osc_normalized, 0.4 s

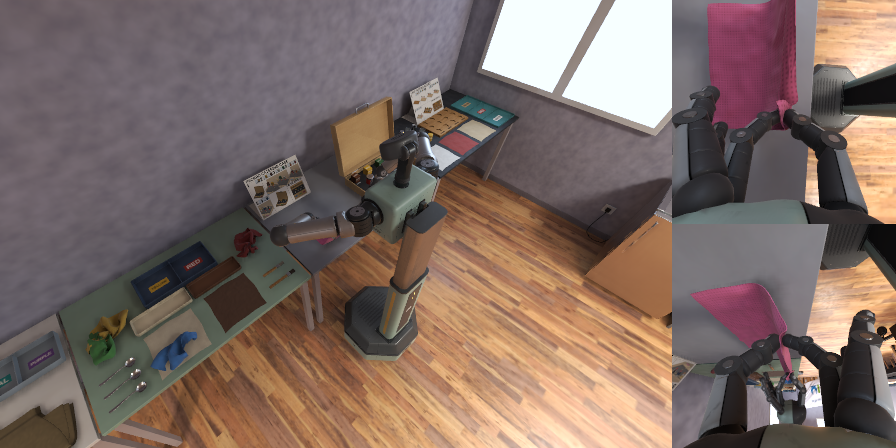R 383 -126 128, 0 50 -87, -100 0 0, 0, tips 0 -12 143, 23 84 143, 0 5 144, -23 78 145. L 384 124 129, 0 -50 -86, -100 0 0, 0, tips 0 7 145, 23 -78 145, 0 -5 148, -23 -77 145. Base. Camera -516 891 1618, 49 -43 -76, -67 -74 -1

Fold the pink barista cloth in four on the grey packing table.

[0.047, 0.006, -0.009, 0.000, 0.000, 0.000, 1.00, 0.000, 0.000, 0.000, 0.000, 0.000, 0.000, 0.000, 0.000, 0.000, 0.000, 0.000, 0.000, 0.033, 0.011, -0.016, 0.000, 0.000, 0.000, 1.00, 0.000, 0.000, 0.000, 0.000, 0.000, 0.000, 0.000, 0.000, 0.000, 0.000, 0.000, 0.000, 0.000, 0.000, 0.000]
